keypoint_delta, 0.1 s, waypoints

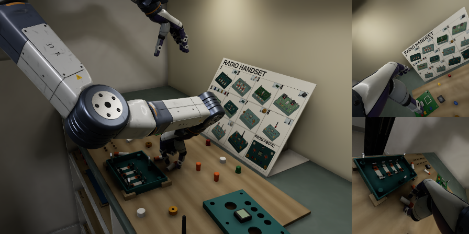R -11 480 769, 0 100 1, -81 0 58, 14, tips 15 26 124, 15 67 125, 6 44 74, -10 40 66, -22 40 60. L -14 185 994, 0 100 0, -82 0 -58, 96, tips 15 12 123, 21 -106 124, 4 -106 125, -13 -107 122, -28 -104 102. Base. Camera 509, 0 39 92, 100 0 0

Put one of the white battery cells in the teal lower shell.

R500506501504500495496500501t500500500i501500500m500501500r500500499l500500500 L500500500 B500500500
